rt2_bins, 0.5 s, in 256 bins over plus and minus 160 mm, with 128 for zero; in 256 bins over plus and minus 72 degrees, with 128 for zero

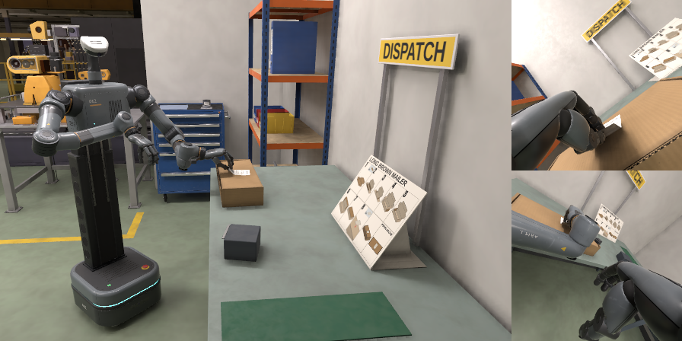R 437 12 1014, 10 1 -99, 98 18 10, 71, tips 17 3 124, 28 90 124, 6 90 125, -16 90 121. L 700 296 972, 41 48 -77, -50 -59 -63, 0, tips 16 -37 123, 24 -50 124, 6 -52 125, -13 -47 120. Base. Camera 1898 -931 1522, -61 73 -31, 76 65 1

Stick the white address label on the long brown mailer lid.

0 128 128 128 128 128 128 68 128 128 128 128 128 128 128 128 128 128 128 128 139 141 126 100 152 125 214 128 138 128 129 117 129 128 119 128 127 115 130 128 128 128
